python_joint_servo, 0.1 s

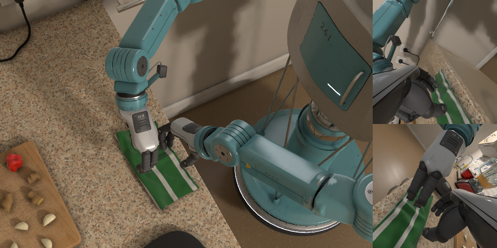R joints 78 13 -64 59 84 -64 -52, 609 -16 961, 19 0 -98, 9 100 2, 41, tips 15 19 124, 21 75 125, 4 75 125. L joints 101 27 -109 95 81 -32 -12, 537 19 961, 32 3 -95, -16 99 -2, 41, tips 15 -19 124, 21 -75 125, 4 -75 125. Torso joints 317. Camera 788 434 2094, -24 -37 -90, -88 47 4
right.servo_j([1.358, 0.222, -1.125, 1.030, 1.473, -1.119, -0.905])
right.gripper.move(0.041)
right.move_thumb(0.015, 0.019, 0.124)
right.move_index(0.021, 0.075, 0.125)
right.move_middle(0.004, 0.075, 0.125)
left.servo_j([1.765, 0.472, -1.895, 1.664, 1.413, -0.561, -0.211])
left.gripper.move(0.041)
left.move_thumb(0.015, -0.019, 0.124)
left.move_index(0.021, -0.075, 0.125)
left.move_middle(0.004, -0.075, 0.125)
torso.move(0.317)

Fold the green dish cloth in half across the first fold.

right.servo_j([1.368, 0.147, -1.118, 0.910, 1.510, -1.150, -1.065])
right.gripper.move(0.042)
left.servo_j([1.731, 0.416, -1.873, 1.573, 1.540, -0.560, -0.441])
left.move_middle(0.004, -0.076, 0.125)
